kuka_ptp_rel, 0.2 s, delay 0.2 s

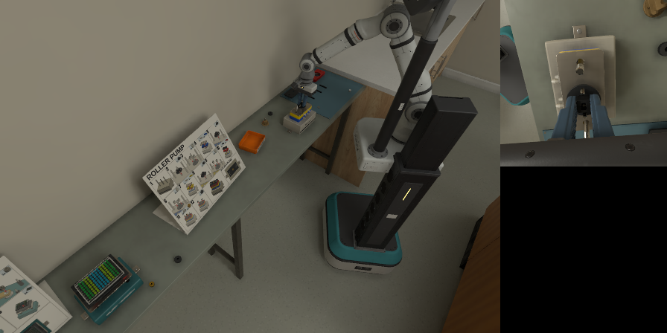R joints -77 28 106 0 46 109, 180 501 1012, 0 0 -100, 53 85 0, 16. Torso joints 556. Base. Camera -1085 603 1947, 65 8 -75, 13 -99 0

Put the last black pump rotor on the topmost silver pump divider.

PTP_REL {A1 0.00, A2 0.12, A3 0.10, A4 0.00, A5 -0.22, A6 0.00}
GRIP(6.7)
